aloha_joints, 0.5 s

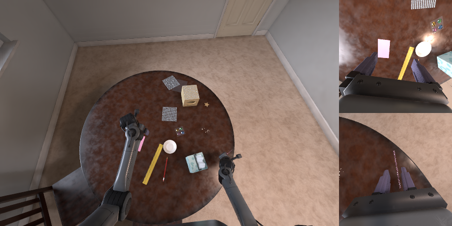R joints -22 8 0 74 25 -34 -134, 263 -444 63, 27 -46 -85, -86 -51 0, 32. L joints 7 -5 -12 86 37 -92 132, 467 165 252, 3 -8 -100, -40 -91 6, 94. Torso joints 786. Base. Camera 219 -6 1065, 40 -4 -91, -10 -100 0
[0.124, -0.079, -0.214, 1.508, 0.646, -1.603, 2.307, 1.00, -0.383, 0.146, 0.008, 1.291, 0.434, -0.588, -2.338, 0.34, 0.786, 0.000, 0.000, 0.000]

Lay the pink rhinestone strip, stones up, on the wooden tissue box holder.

[0.124, -0.080, -0.213, 1.506, 0.645, -1.602, 2.306, 1.00, -0.245, 0.162, 0.045, 1.018, 0.350, -0.457, -2.292, 0.34, 0.786, 0.000, 0.000, 0.000]
